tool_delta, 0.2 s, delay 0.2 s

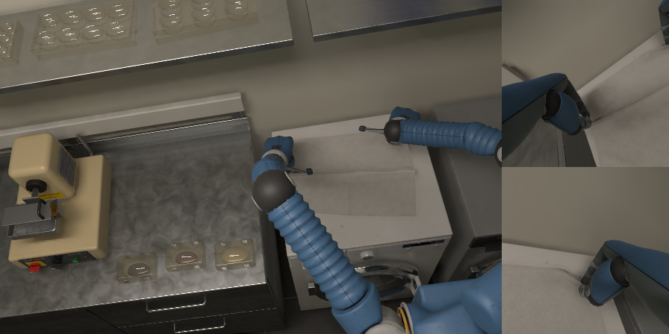R 311 1823 1109, 0 100 0, 45 0 89, 0, tips 28 62 195, 30 88 197, 11 72 101, -19 69 90. L -116 1767 983, 0 100 1, -1 1 -100, 0, tips 26 -64 197, 30 -86 200, 11 -71 110, -18 -66 98. Camera 1847, -13 86 49, 99 14 0

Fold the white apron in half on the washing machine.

R500500496500500500500t500503500i500498500m500500499r500500500 L500500500t500497499i500503499m500500500r500500500
